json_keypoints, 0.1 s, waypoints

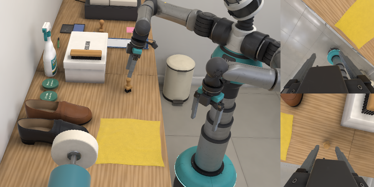R 337 -352 117, 16 -14 -98, -63 -78 0, 56. L 459 140 201, 0 0 -100, 0 -100 0, 80. Camera 1314 557 999, -61 -52 -60, -68 73 7
{"right": {"points": [317.4, -335.0, 234.6, 361.0, -322.0, 117.2, 313.4, -381.3, 117.6]}, "left": {"points": [458.8, 140.0, 320.9, 458.8, 90.0, 200.9, 458.7, 190.0, 200.9]}}

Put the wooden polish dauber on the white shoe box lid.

{"right": {"points": [316.9, -330.7, 214.8, 360.1, -316.5, 97.4, 313.0, -376.2, 97.5]}, "left": {"points": [459.1, 139.7, 321.6, 459.1, 89.6, 201.6, 459.1, 189.6, 201.5]}}
